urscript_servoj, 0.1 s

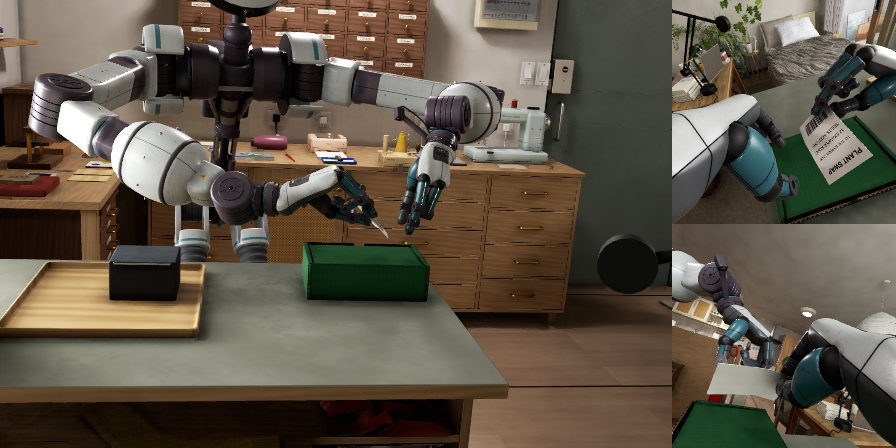R joints 111 30 -104 83 46 26 52, 831 145 1022, 14 83 -54, 37 47 80, 0, tips 22 52 152, 25 67 154, 9 55 79. L joints 106 61 -78 101 79 -52 40, 794 248 1002, -6 -34 -94, -99 15 1, 31, tips 21 -23 153, 22 -93 155, 8 -55 93. Torso joints 434. Base. Camera 2190 -319 1361, -93 28 -24, 27 96 6
servoj([1.9401, 0.5180, -1.8094, 1.4413, 0.8008, 0.4514, 0.9158]) # right
rq_move(255) # right
set_thumb([0.022, 0.052, 0.152]) # right
set_index([0.025, 0.067, 0.154]) # right
set_middle([0.009, 0.055, 0.079]) # right
servoj([1.8451, 1.0608, -1.3655, 1.7625, 1.3860, -0.9106, 0.6922]) # left
rq_move(189) # left
set_thumb([0.021, -0.023, 0.153]) # left
set_index([0.022, -0.093, 0.155]) # left
set_middle([0.008, -0.055, 0.093]) # left
set_torso([0.434])
set_base([0.000, 0.000, 0.0000])

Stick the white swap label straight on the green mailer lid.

servoj([1.9223, 0.5171, -1.7980, 1.4386, 0.8064, 0.4455, 0.9052]) # right
set_thumb([0.023, 0.058, 0.149]) # right
set_index([0.026, 0.059, 0.151]) # right
set_thumb([0.021, -0.022, 0.153]) # left
set_index([0.021, -0.092, 0.155]) # left
